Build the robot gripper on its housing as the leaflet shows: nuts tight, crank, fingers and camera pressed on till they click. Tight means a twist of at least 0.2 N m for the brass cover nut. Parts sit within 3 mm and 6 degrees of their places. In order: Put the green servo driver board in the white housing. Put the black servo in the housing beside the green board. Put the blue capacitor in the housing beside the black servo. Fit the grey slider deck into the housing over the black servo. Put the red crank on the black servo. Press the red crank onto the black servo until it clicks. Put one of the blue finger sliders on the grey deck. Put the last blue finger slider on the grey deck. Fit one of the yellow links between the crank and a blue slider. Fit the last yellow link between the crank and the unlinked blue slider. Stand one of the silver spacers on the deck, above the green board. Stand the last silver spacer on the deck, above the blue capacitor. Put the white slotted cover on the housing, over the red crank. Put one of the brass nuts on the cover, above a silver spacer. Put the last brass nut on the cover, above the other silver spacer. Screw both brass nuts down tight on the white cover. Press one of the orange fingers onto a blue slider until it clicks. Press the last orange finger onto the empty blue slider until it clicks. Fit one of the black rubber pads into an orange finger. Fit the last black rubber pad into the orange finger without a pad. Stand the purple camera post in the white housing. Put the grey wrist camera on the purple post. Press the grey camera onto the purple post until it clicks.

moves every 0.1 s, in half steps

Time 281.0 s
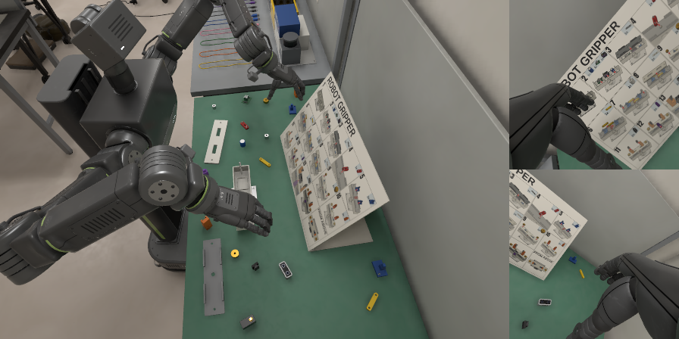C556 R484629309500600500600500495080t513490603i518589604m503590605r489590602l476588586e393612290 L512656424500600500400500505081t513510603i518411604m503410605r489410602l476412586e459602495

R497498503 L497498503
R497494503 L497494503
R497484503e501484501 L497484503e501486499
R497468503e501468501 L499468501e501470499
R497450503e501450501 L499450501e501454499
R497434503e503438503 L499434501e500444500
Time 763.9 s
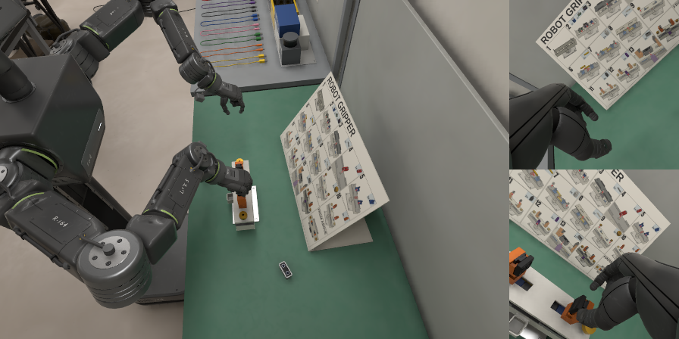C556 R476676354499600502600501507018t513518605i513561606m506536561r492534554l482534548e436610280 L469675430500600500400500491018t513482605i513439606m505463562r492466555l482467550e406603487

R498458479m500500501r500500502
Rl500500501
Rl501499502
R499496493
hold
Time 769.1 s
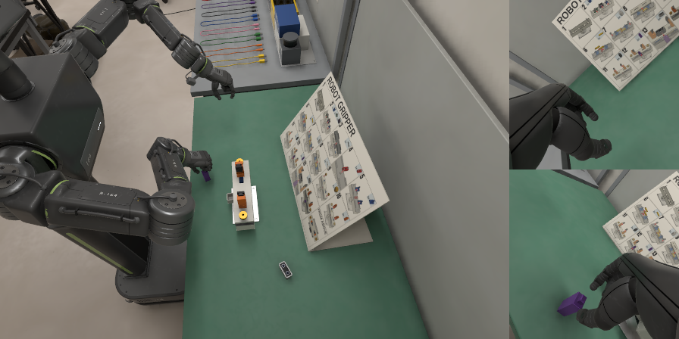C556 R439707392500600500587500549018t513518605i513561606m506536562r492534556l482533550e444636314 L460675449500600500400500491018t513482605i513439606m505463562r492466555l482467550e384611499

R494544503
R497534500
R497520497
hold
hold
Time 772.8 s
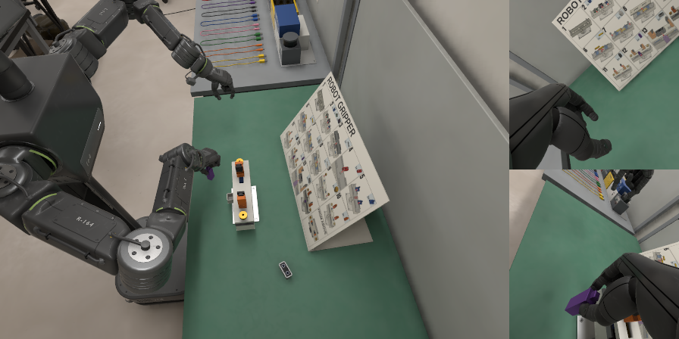C556 R449690380500600497537503593008t513525605i513552606m506538553r491535547l482535542e439626287 L460675449500600500400500491018t513482605i513439606m505463562r492466555l482467550e384611499

R562460437506430500500
R545472460
hold
R508492491503492500500
hold
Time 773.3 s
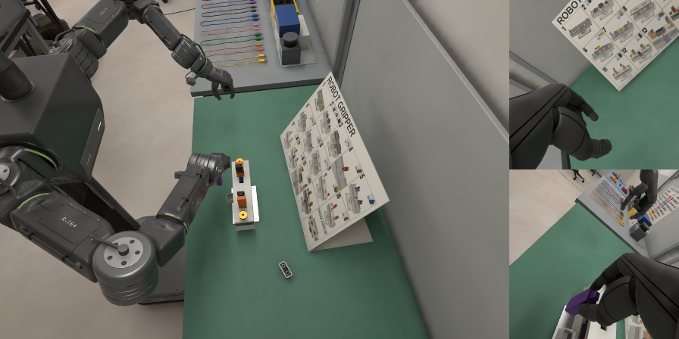C556 R457685373500600500508500600008t513525605i513552606m506538553r491535547l482535542e437617282 L460675449500600500400500491018t513482605i513439606m505463562r492466555l482467550e384611499

R499498499
R499500499500500500500
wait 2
R497498500
Re496530496
Re489560489
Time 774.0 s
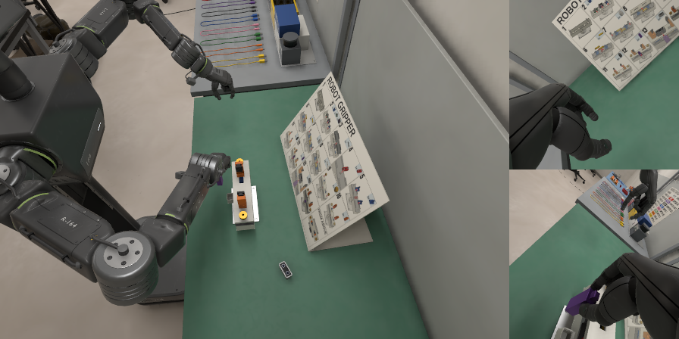C556 R457685372500600500507500600008t513525605i513552606m506538553r491535547l482535542e437617282 L460675449500600500400500491018t513482605i513439606m505463562r492466555l482467550e384611499

Re483582486
Re479592487
Re476594493
Re472596494
Re477576500
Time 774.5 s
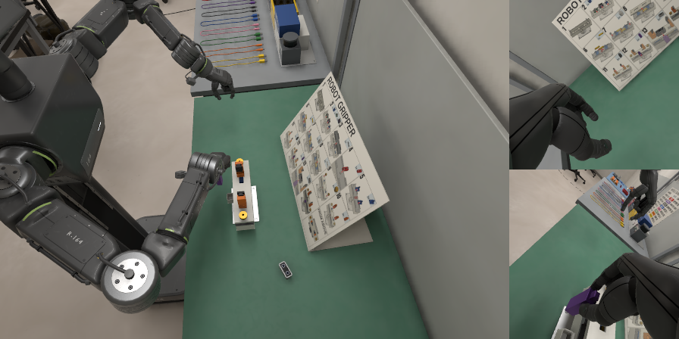C556 R457685373500600500507500600008t513525605i513552606m506538553r491535547l482535542e433633280 L460675449500600500400500491018t513482605i513439606m505463562r492466555l482467550e384611499

hold
hold
hold
hold
Rt502510498r500501499
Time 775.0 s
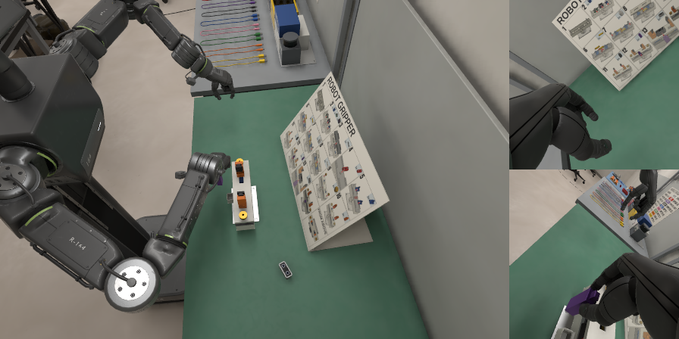C556 R457685372500600500507500600008t513525605i513552606m506538553r491535547l482535542e432639280 L460675449500600500400500491018t513482605i513439606m505463562r492466555l482467550e384611499

hold
R499500496
R510496484500494500500
R522496472500488500500
R535508459500480500500
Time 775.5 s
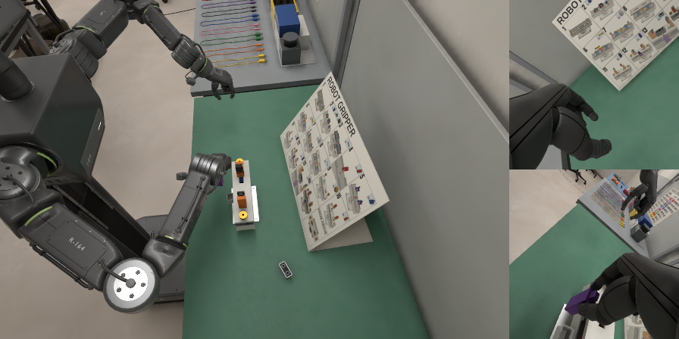C556 R458685371500600500505500600008t514524605i513552606m506538553r492536547l482535542e431639279 L460675449500600500400500491018t513482605i513439606m505463562r492466555l482467550e384611499

R538522453500474500500
R530534462500476500500
R518534476
R508528489
R501520496
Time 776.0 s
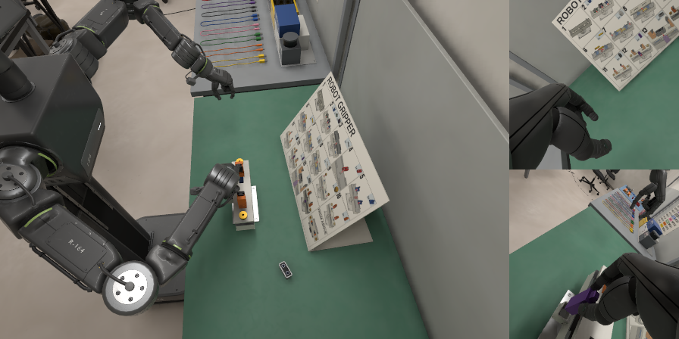C556 R464690365500600500492500600008t514524605i513552606m506538553r492536547l482535542e430640279 L460675449500600500400500491018t513482605i513439606m505463562r492466555l482467550e384611499

hold
R499506499
R499502499
hold
hold
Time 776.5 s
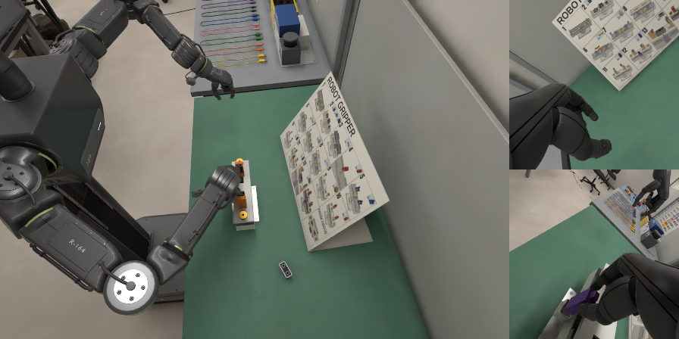C556 R464692365500600500492500600008t514524605i513552606m506538553r492536547l482535542e430641279 L460675449500600500400500491018t513482605i513439606m505463562r492466555l482467550e384611499

hold
hold
hold
R497498500
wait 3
R499504499501498499500
R500508497t500510497
R500512497
R500510497
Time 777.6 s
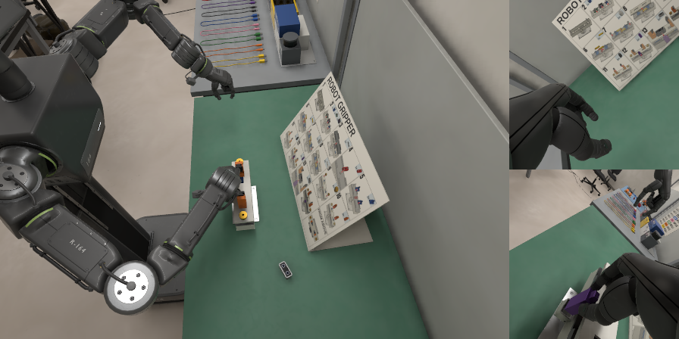C556 R464693365501600500491500600008t513525605i513552606m506538553r492536547l482535542e430642279 L460675449500600500400500491018t513482605i513439606m505463562r492466555l482467550e384611499

R499510499
R499510499
R499510499
R499510499
hold
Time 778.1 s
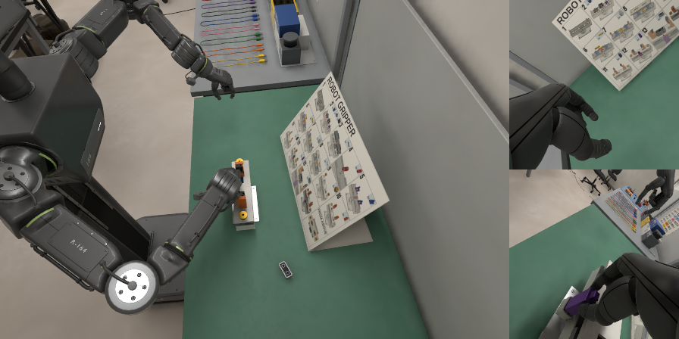C556 R464695365501600500491500600008t513525605i513552606m506538553r492536547l482535542e430643279 L460675449500600500400500491018t513482605i513439606m505463562r492466555l482467550e384611499

R497504500
hold
hold
hold
R499506499
R499512499
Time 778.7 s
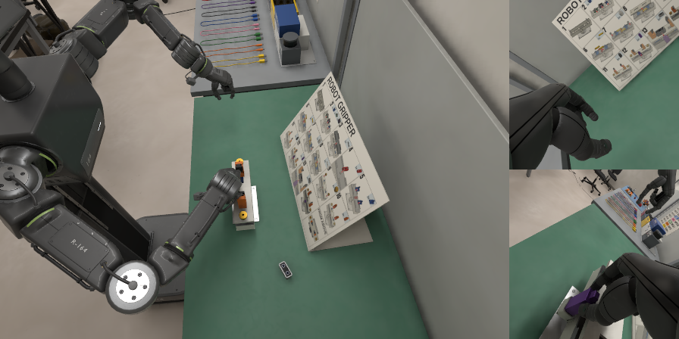C556 R464696365501600500491500600008t513525605i513552606m506538553r492536547l482535542e430643279 L460675449500600500400500491018t513482605i513439606m505463562r492466555l482467550e384611499

R499518499
R499518499
R499516499
R497512497
R497508497
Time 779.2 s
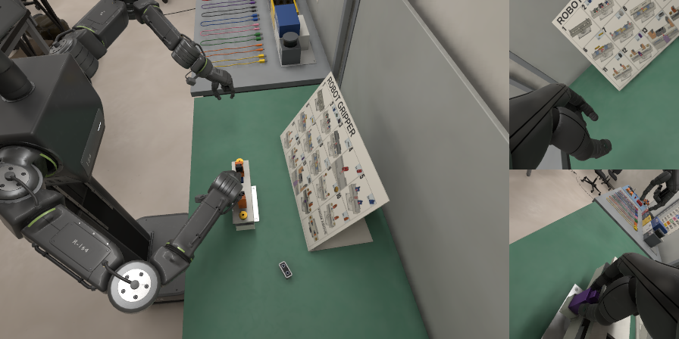C556 R464699365501600500491500600008t513525605i513552606m506538553r492536547l482535542e429645280 L460675449500600500400500491018t513482605i513439606m505463562r492466555l482467550e384611499

hold
hold
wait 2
R497500500500498500500t500505499i500495499
Rt499500500i500499500
Rt500499500i500501500
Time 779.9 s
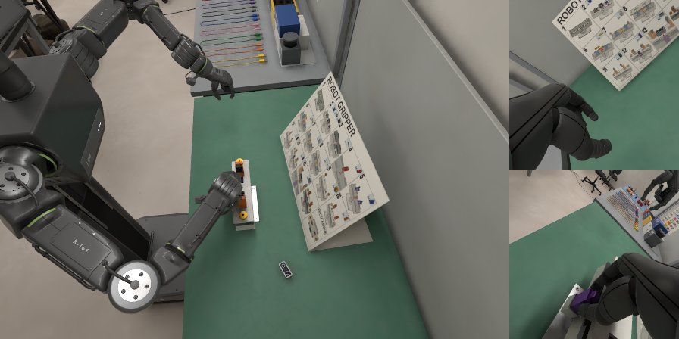C556 R464700365501600500491500600008t513524605i513553606m506538553r492536547l482535542e429645280 L460675449500600500400500491018t513482605i513439606m505463562r492466555l482467550e384611499

Rt500498500i500501500
R499498499t500498500i500502500
Rt500497500i500503500
R499492499t500497499i500505499m500499503r500499503l500499503
R499486499t500499499i500503499m500499506
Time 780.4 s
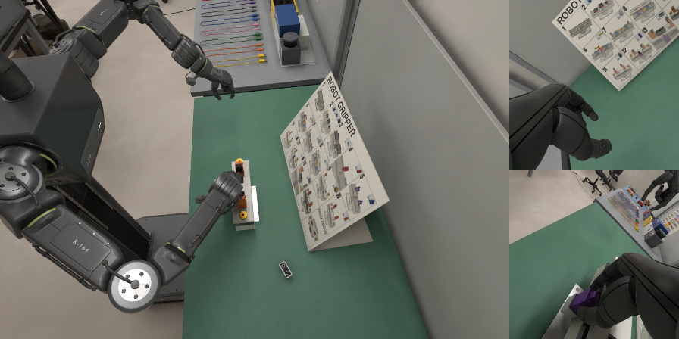C556 R464699365500600500490500599015t513520604i513558606m506537555r492535548l482535544e429645280 L460675449500600500400500491018t513482605i513439606m505463562r492466555l482467550e384611499

R499474499m500499506r500499506l501498505
R499462499m499500505r500499503l500499502
R499444499m499500504l501498503
R499430499m500500502r500500502
R497418500m500500502l500500503
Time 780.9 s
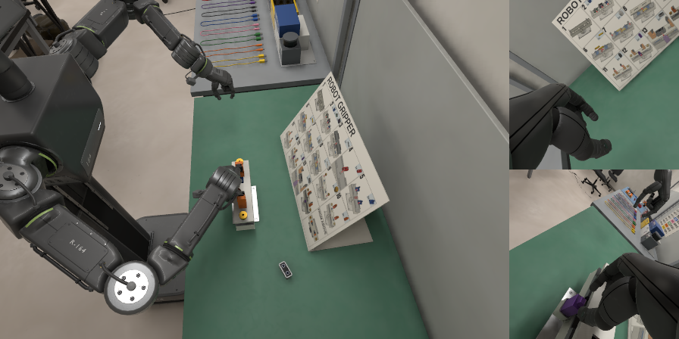C556 R464691365501600500490500599014t513520604i513559605m505536562r492534553l482532548e430642279 L460675449500600500400500491018t513482605i513439606m505463562r492466555l482467550e384611499

R497412500r500500502l500500501e511456491
R499410499r500500502l500500501e511458494
R499414499l500500501e511460497
R507432499e511470503
R514454500
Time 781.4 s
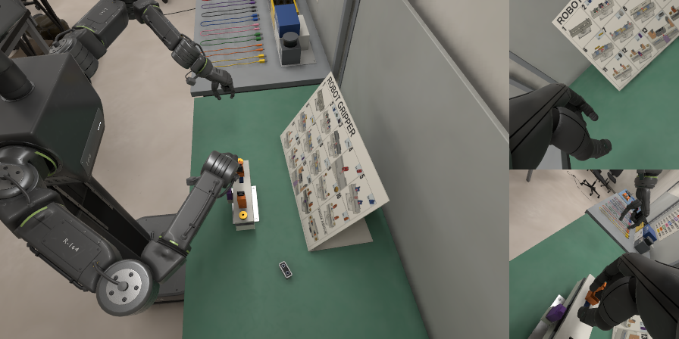C556 R465676365501600500490500600014t513520604i513559605m505536563r492534555l482532550e432635278 L460675449500600500400500491018t513482605i513439606m505463562r492466555l482467550e384611499

R514474500
R508488500
hold
hold
hold
R510496482500502500500t500496500i500503500
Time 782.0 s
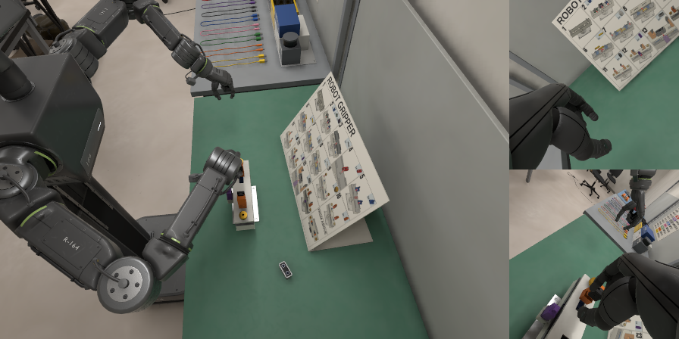C556 R467673365500600500490500599014t513520604i513559605m505536563r492534555l482532550e433633279 L460675449500600500400500491018t513482605i513439606m505463562r492466555l482467550e384611499

R524496462500504500500
R546496430500516500500
R563500408500528500500
R577506388500546500500
R583512377499558499500
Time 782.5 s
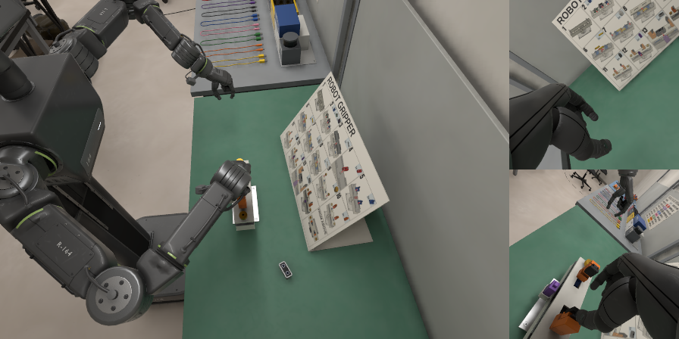C556 R475673353500600500502500600020t513517604i513562605m505536563r492534555l482532550e429632274 L460675449500600500400500491018t513482605i513439606m505463562r492466555l482467550e384611499

R586522371499570499500
R587528369499578499500e460492455
R586538371500582500500e466494463
R586548374500584500500
R581560378500584500500
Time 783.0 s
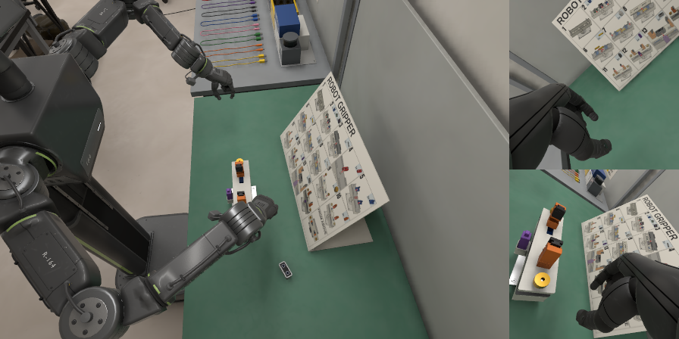C556 R492679330500600500548500588020t513517604i513562605m505536563r492534555l482532550e422632265 L460675449500600500400500491018t513482605i513439606m505463562r492466555l482467550e384611499

R579574384499582499500
R570592395499576499500
R563606408500568497500
R548614429499552499500
R534614449497538497500
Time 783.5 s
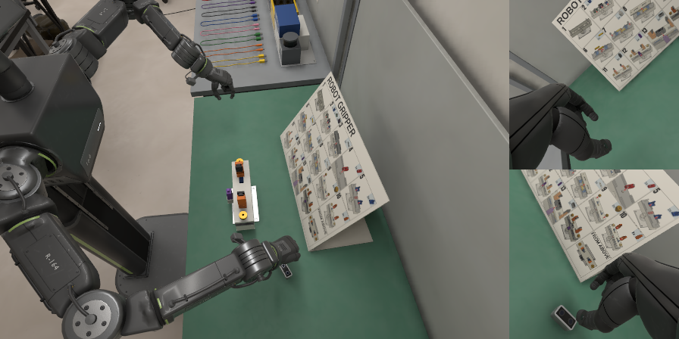C556 R505696310499600501583500556020t513517604i513562605m505536563r492534555l482532550e421636266 L460675449500600500400500491018t513482605i513439606m505463562r492466555l482467550e384611499

R518598470497522497500
R507576484
R500548494
R499524499
hold
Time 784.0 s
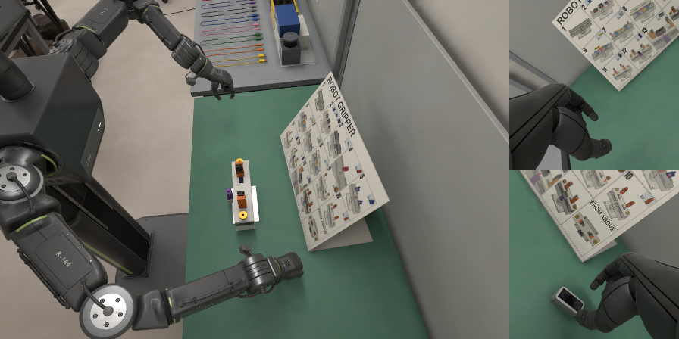C556 R508710306500600500588500547020t513517604i513562605m505536563r492534555l482532550e422642269 L460675449500600500400500491018t513482605i513439606m505463562r492466555l482467550e384611499

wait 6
R499498501
hold
hold
R494514509500502500500e507502507
R490530516e506508511
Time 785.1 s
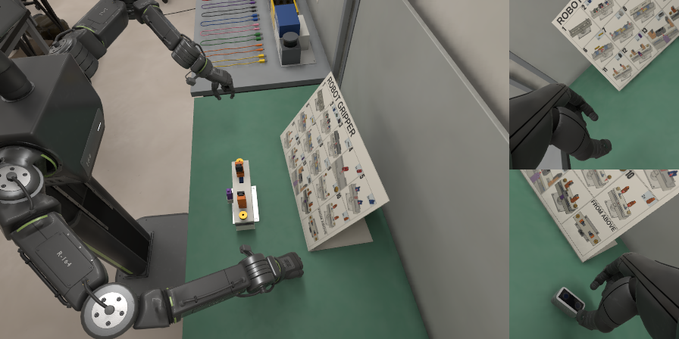C556 R508710306500600500588500547020t513517604i513562605m505536563r492534555l482532550e422643270 L460675449500600500400500491018t513482605i513439606m505463562r492466555l482467550e384611499

R490546516
R493552510
R496546504
R496536501
R497522500
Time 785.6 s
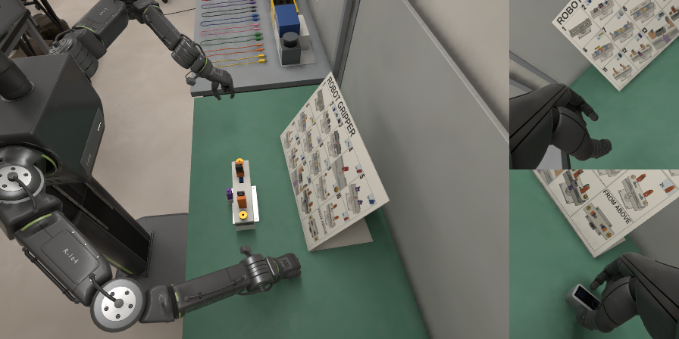C556 R507719308500600500588500547020t513517604i513562605m505536563r492534555l482532550e423646273 L460675449500600500400500491018t513482605i513439606m505463562r492466555l482467550e384611499

hold
hold
hold
hold
Rt500502501i500498500
Rt500504501i500495500
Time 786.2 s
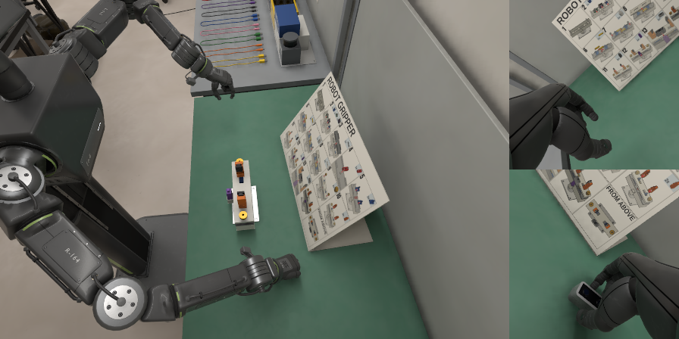C556 R507720308500600500588500547018t513517604i513561605m505536563r492534555l482532550e423647273 L460675449500600500400500491018t513482605i513439606m505463562r492466555l482467550e384611499

Rt500504500
Rt500505500i500495500
Rt500505500i500495500
Ri500495500
Ri500497500
Rt500504499i500496499m500500499l500500499
Rt500509497i501491497m500500498r500500498l501500498
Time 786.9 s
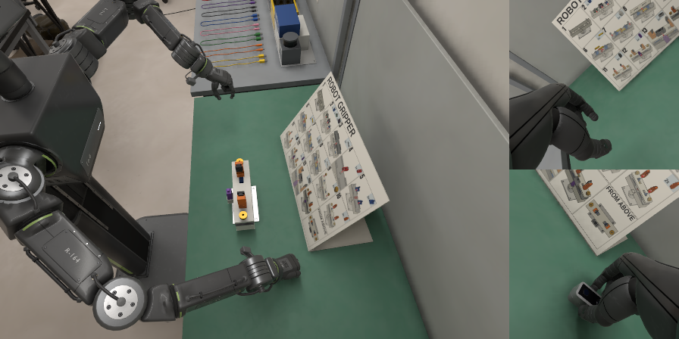C556 R507720308500600500588500547010t513523605i513554606m505536562r492534555l482532550e423647273 L460675449500600500400500491018t513482605i513439606m505463562r492466555l482467550e384611499

Rt500511497i501490497m500500497
Rt501512497i502489497m500500497r500500498l501501498
Rm500500497r500500498l501500498
Rt501511497m500500497r500500498
Rr500500498l500500498
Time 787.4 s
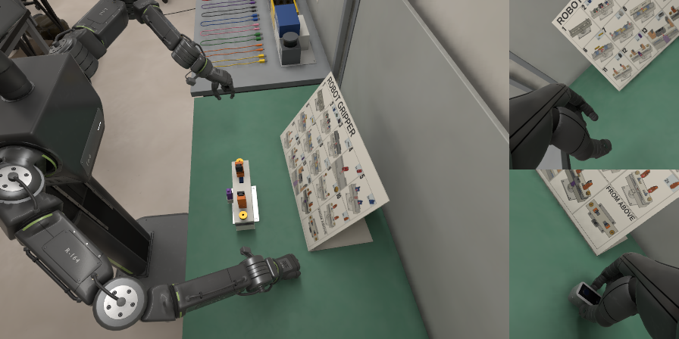C556 R507720308500600500588500547008t513524604i514554606m505536558r492534552l483533547e423647273 L460675449500600500400500491018t513482605i513439606m505463562r492466555l482467550e384611499

Rm500500497r500500498l500500498
hold
Rm500500498r500500498l500500498
R497494500
R494474500m500501498r500500498l500501499
R489448503501502499500
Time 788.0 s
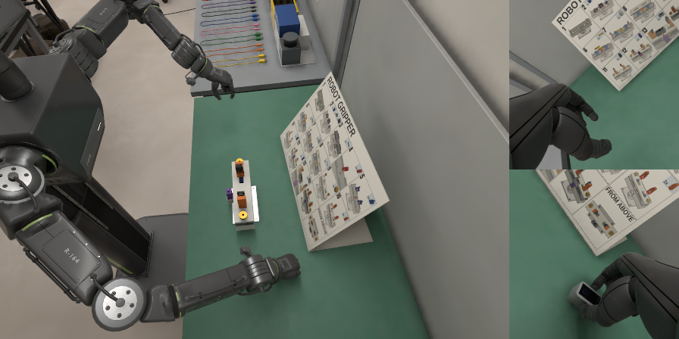C556 R507719308500600500588500547009t513524604i514554606m505537554r492534549l482533544e423646273 L460675449500600500400500491018t513482605i513439606m505463562r492466555l482467550e384611499

R472414511501506499500
R451390521500510500500r500501499l500501499
R424378537500514500500
R401378551501520501500
R383388564501524501500
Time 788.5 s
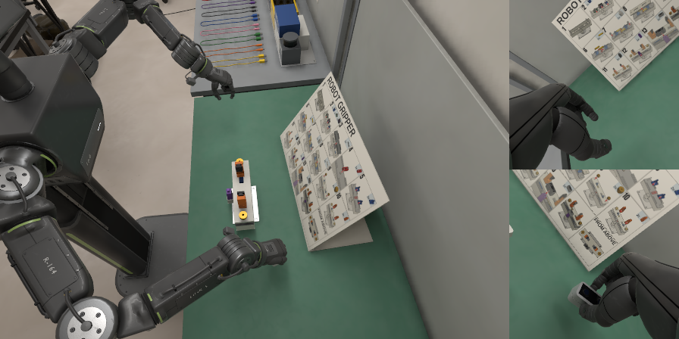C556 R498702313500600500591500541009t513524604i514554606m505537553r492535548l482534543e416638263 L460675449500600500400500491018t513482605i513439606m505463562r492466555l482467550e384611499

R372400576501526501500t502510497r499501499l500501500
R369414587500528500500e479478476
R369426598500528500500
R375436612500528500500
R385448628501528501500e561510549
